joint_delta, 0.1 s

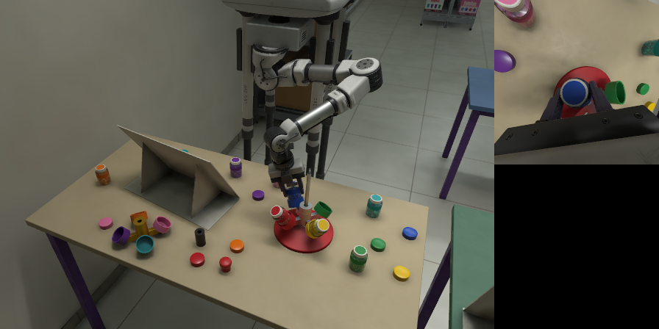R joints -86 103 108 130 97 84 -64, 536 208 103, -14 26 -96, -32 90 29, 47. Torso joints 680. Base. Camera 1470 478 926, -73 -35 -59, -42 91 -2

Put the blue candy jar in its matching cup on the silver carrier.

R500500500500500500501515 B500500500
